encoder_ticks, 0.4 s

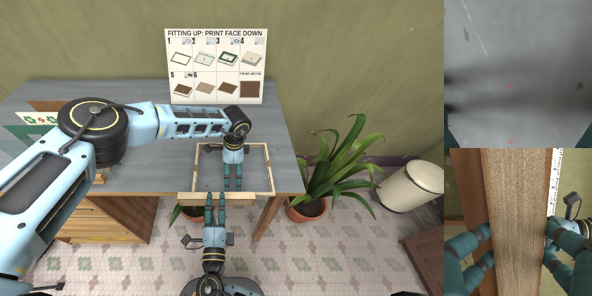R joints -5 10 -72 90 -95 -74 101, 364 18 867, 100 -2 1, -1 0 100, 47, tips 18 -32 131, 19 32 131, -19 32 131, -19 -31 130. L joints 86 0 -113 65 -82 68 64, 486 -35 863, -1 0 -100, 100 0 -1, 112, tips 19 92 115, 19 -86 119, -19 -86 119, -19 92 115. Torso joints 737. Base. Head 0 51. Camera 126 0 1431, 62 0 -78, 0 -100 0
1991,2161,1233,3072,962,1209,3202,47,18,-32,131,19,32,131,-19,32,131,-19,-31,130,3031,2043,759,2786,1110,2819,2782,112,19,92,115,19,-86,119,-19,-86,119,-19,92,115,737,0,0,2048,2047,2634

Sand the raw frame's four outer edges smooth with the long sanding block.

1960,2360,1278,3230,998,1241,3243,32,18,-9,125,20,-3,118,-18,-3,119,-18,3,118,3023,2040,755,2785,1109,2813,2785,112,14,111,90,19,-118,71,-19,-118,72,-19,117,74,736,0,0,2048,2045,2632
